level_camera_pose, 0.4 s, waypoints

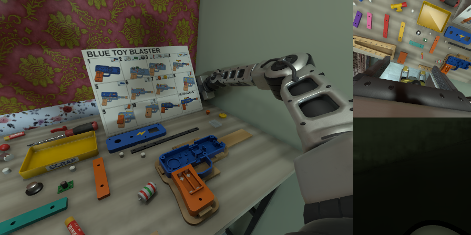R 99 283 740, -39 60 70, 30 80 -52, 0. L -297 6 123, 0 100 0, 82 0 58, 110. Base. Head -35 30. Camera 309, 0 50 87, 100 0 0
R525571435461560570530580448000 L426501281500600500582500558110 B500500500 E500500

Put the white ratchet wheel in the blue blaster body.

R535572417479590539545544422000 L426502281500600500582500558110
